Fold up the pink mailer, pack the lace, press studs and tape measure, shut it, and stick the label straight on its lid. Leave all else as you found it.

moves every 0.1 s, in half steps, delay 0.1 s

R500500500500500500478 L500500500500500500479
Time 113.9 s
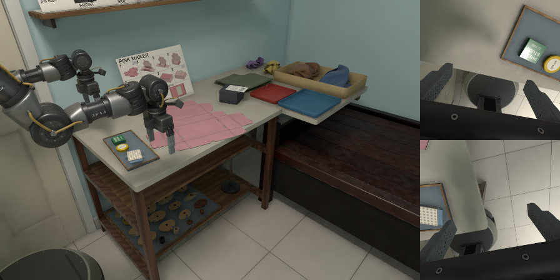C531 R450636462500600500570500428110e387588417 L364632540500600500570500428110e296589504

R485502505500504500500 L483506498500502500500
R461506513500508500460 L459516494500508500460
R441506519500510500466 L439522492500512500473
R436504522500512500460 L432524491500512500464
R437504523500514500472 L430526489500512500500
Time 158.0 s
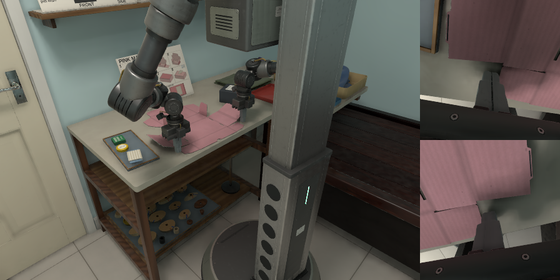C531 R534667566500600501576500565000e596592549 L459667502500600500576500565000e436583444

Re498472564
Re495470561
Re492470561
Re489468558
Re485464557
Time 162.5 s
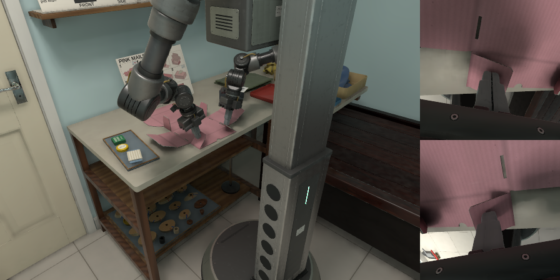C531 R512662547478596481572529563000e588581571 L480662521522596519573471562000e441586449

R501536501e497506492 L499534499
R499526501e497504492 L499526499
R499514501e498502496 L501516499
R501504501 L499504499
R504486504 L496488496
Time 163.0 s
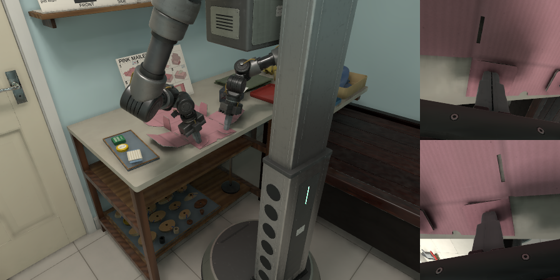C531 R512668547478596481572530563000e587582569 L480668521522595520572470562000e443586449

R510464510 L490466490
R519438518499500501500 L481438482e467484483
R528420523 L472418474503500497500e454474476
R535412530497500503500 L464414469e448470473
R538416536497500503500 L458420469503500497500e447466475
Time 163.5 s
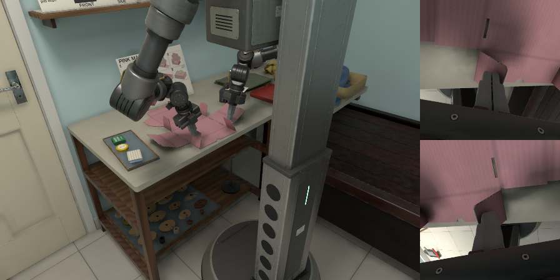C531 R516654551477595480572531562000e592579574 L476654516523595521572469562000e437584445

R531434529 L467434477e447464486
R519452518499500501500e515468533 L480450484e455464499
R510474507e505478524 L491472489e470476505
L497492494499500499500
R500500500499500499500
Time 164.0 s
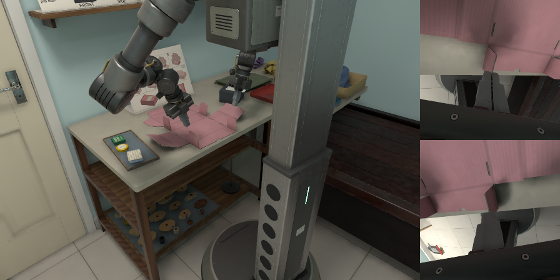C531 R522641556475595479571532562000e599571583 L470641511524595521572468562000e425575442

R500500500
hold
hold
R499500499501498501500
R494500497503496503500
R487500493504492507500
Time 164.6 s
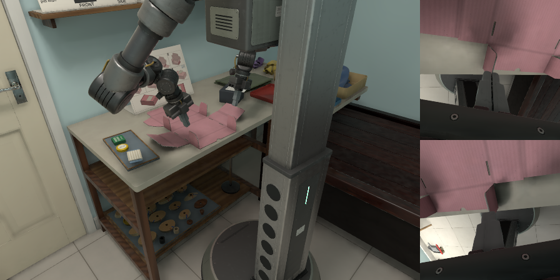C531 R522641556475595479571532562000e599571583 L470641511524595521572468562000e425575442

R481498491507486510500e500514486
R475498485507482513500e499520477
R470498483512478514500e498522473 L500498500
R466496484516474518500e498524470
R463494484519472518500e500528465 L500500500
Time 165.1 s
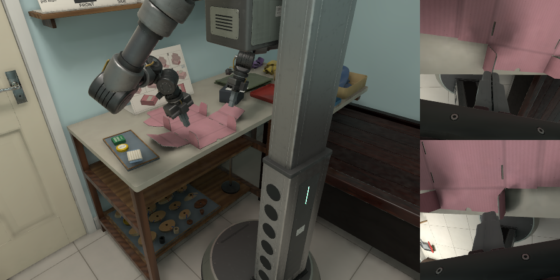C531 R516641553469593482557533575000e598576578 L470641511524595521572468562000e425575442

R463492481520470519500e500532459
R461490483525470518500e501532455
R464490483527468518500e503532450
R467490485532468516500e503534445
R473490488532468513500e504534440
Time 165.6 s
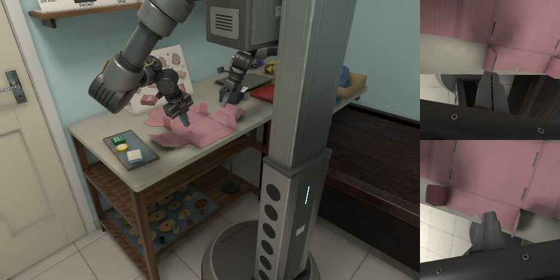C531 R506638549457590491528522593000e598584566 L469641511524595521572468562000e425575442

R477490492533468509500e504532435
R486490495534468505500e506530432
R493492496535468500500e506528429
R503496497534470496500e508526428
R511498500531472491500e509522426
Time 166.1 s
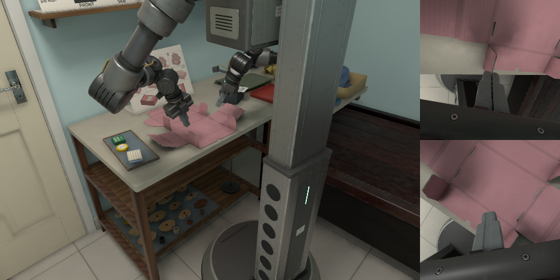C531 R502636547454589505498494600000e599592548 L469641511524595521572468562000e425575442

R521500501529472486500e509520426
R528502499525472482500e509514429
R537506496522472480500e509512432
R542506496518474478500e509508437
R547508494513474477500e510506440
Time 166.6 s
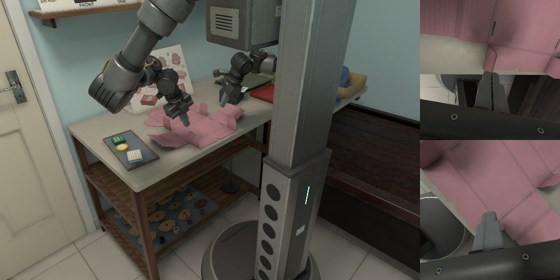C531 R508637547463592514473476593000e600595532 L469641511524595521572468562000e425575442

R546510492509474476500e508500445
R546510489506476476500e507500452
R546508489504478479500e507500457
R544506489502480480500e506498462
R539506487499484483500e505498466
